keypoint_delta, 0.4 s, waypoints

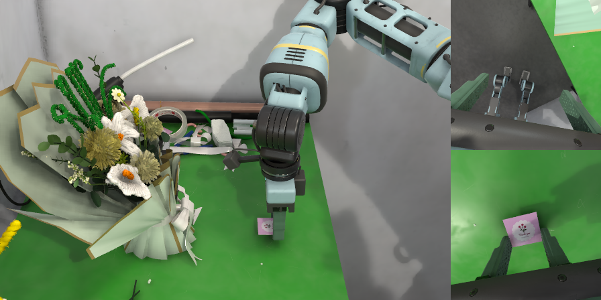R 118 713 810, 6 100 0, 1 0 100, 45. L 340 438 404, 0 100 0, -70 0 71, 110. Camera 1493, 2 56 83, 100 -3 0

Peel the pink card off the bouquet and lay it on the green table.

R504517501500499506500499493 L500500500
